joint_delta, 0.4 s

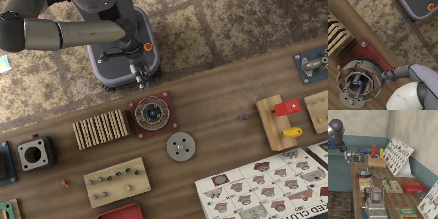R joints 134 13 64 126 -102 -61 -59, 431 62 166, 96 1 -27, -27 14 -95, 81, tips 12 -7 104, 20 86 105, 5 87 106, -8 34 55. Torso joints 698. Base. Camera 630 71 1122, -11 3 -99, 30 96 0

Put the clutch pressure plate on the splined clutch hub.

R499498500497500500499500t500500500i500500500m500500500r500500500 B540525501
